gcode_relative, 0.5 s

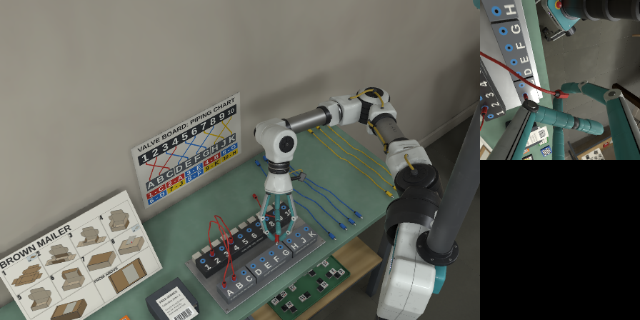R 368 -136 231, -14 45 -88, -28 83 48, 37, tips 0 53 155, 10 3 201, -11 2 200. Base. Camera 153 752 1565, 23 -63 -74, -95 -32 -2

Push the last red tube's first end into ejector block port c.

G91 G1 X-1.0 Y-4.6 Z-69.8 A-30.8 B-11.1 C17.5 S22.2
